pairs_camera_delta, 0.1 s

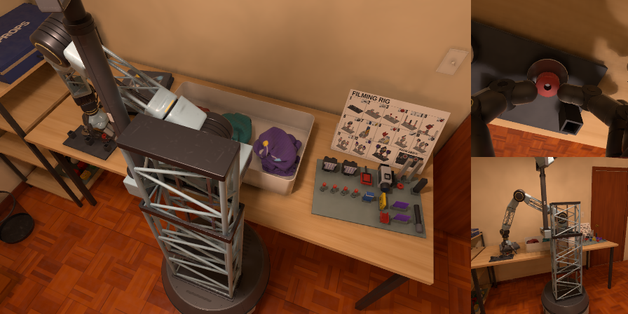R -648 -97 1516, -1 61 79, 99 11 -6, 21, tips 0 -26 158, 30 100 175, 0 19 159, -30 99 175. Base. Camera 1181, 0 -61 -79

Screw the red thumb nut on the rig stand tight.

position x=+0 y=-1 z=+2 rotation rx=-0.2 ry=-5.0 rz=-6.4 grip=-15 thumb thumb_x=+0 thumb_y=+5 thumb_z=-2 index index_x=+0 index_y=+0 index_z=+0 middle middle_x=+0 middle_y=-4 middle_z=-2 ring ring_x=+0 ring_y=+0 ring_z=+0 | base forward=+0 left=+0 turn_left=+0.0
